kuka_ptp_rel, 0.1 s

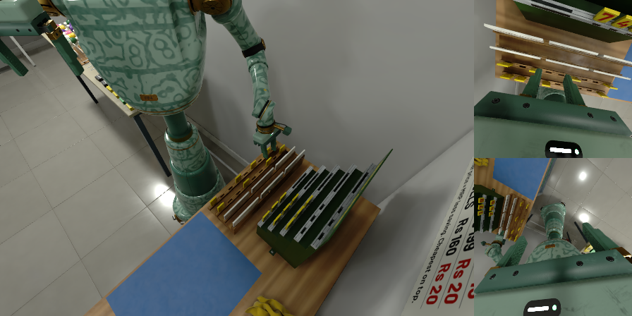R joints 122 25 -93 106 -96 112 -136, 342 -65 714, 0 0 -100, 0 -100 0, 110. L joints -37 21 16 115 41 -86 71, 184 431 228, 16 18 -97, 74 -67 0, 43. Torso joints 711. Base. Camera 728 337 959, -57 -4 -82, -3 100 -3

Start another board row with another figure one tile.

L: PTP_REL {A1 -1.27, A2 -0.16, A3 -0.90, A4 -3.13, A5 -2.34, A6 5.59, A7 -1.86}
